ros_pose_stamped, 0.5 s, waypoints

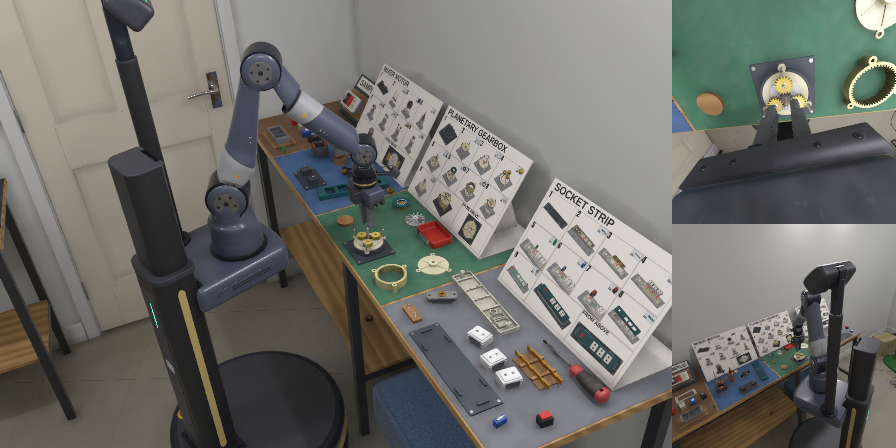R 354 -223 93, 0 0 -100, -15 -99 0, 20. Base. Camera -615 -1371 1088, 50 67 -55, 76 -64 -8
pose: {position: {x: 0.3538, y: -0.2229, z: 0.0930}, orientation: {x: -0.997, y: 0.076, z: -0.001, w: 0.002}}
gripper: {position: 0.0204}
base: {forward: 0.0000, left: 0.0000, turn_left: 0.000}

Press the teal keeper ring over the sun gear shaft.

pose: {position: {x: 0.4326, y: -0.1887, z: 0.0904}, orientation: {x: -0.994, y: 0.107, z: -0.004, w: 0.002}}
gripper: {position: 0.0604}
base: {forward: 0.0001, left: 0.0001, turn_left: 0.000}
